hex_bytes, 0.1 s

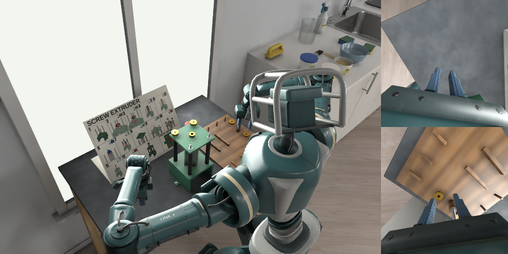R 286 1012 1104, -1 100 1, -100 -1 -6, 42. L -164 1006 675, -1 100 1, -13 -1 99, 22. Base. Camera 1090, 1 68 73, 100 -2 0

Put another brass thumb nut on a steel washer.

7E47A48987F880672A9D2800800800800800800CD3800800800
